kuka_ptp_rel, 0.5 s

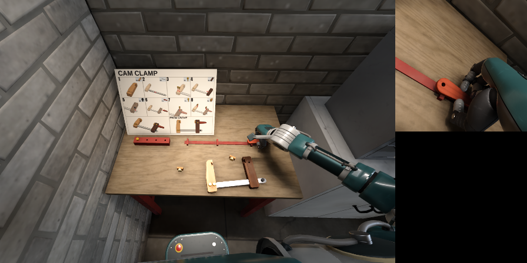R joints 18 63 -45 102 29 -47 53, 498 -319 16, -1 0 -100, 99 -11 -1, 6, tips 18 31 107, 19 61 108, 6 44 67, -10 41 59, -21 38 54. Torso joints 796. Base. Head -5 55. Camera 124 -11 676, 57 -4 -82, -8 -100 0

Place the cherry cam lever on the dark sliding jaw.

PTP_REL {A1 -4.32, A2 8.06, A3 1.77, A4 8.75, A5 0.97, A6 0.93, A7 3.38}
GRIP(0.0)
